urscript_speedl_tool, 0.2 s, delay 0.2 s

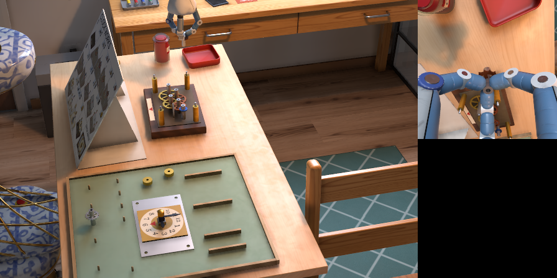R -97 1033 1943, 0 100 0, 80 0 -60, 7, tips 0 -11 131, 10 6 132, -10 5 132. Base. Camera 1183, -1 59 80, 100 2 0

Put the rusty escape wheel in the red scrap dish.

speedl(in_tool([0.000, 0.000, 0.000, 0.00, 0.00, 0.00]), a=5)
rq_move(255)
set_thumb([0.000, 0.000, 0.000])
set_index([0.000, 0.000, 0.000])
set_middle([0.000, 0.000, 0.000])
set_base([0.000, 0.160, 0.00])
